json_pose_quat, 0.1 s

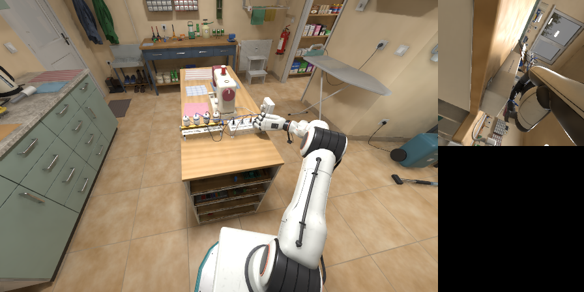R 873 26 73, 88 41 -23, -42 91 4, 0, tips 22 53 154, 26 78 158, 10 64 89, -14 61 80, -31 60 72. Camera 20 168 686, 67 11 -74, 16 -99 0
{"arm": {"position": [0.873, 0.026, 0.073], "rotation": [0.603, -0.157, 0.768, 0.146], "gripper": 0.000, "thumb": [0.022, 0.053, 0.154], "index": [0.026, 0.078, 0.158], "middle": [0.010, 0.064, 0.089], "ring": [-0.014, 0.061, 0.080], "little": [-0.031, 0.060, 0.072]}}

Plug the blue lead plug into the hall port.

{"arm": {"position": [0.873, 0.026, 0.071], "rotation": [0.603, -0.158, 0.768, 0.147], "thumb": [0.028, 0.073, 0.144], "index": [0.031, 0.057, 0.144], "ring": [-0.015, 0.061, 0.080]}}
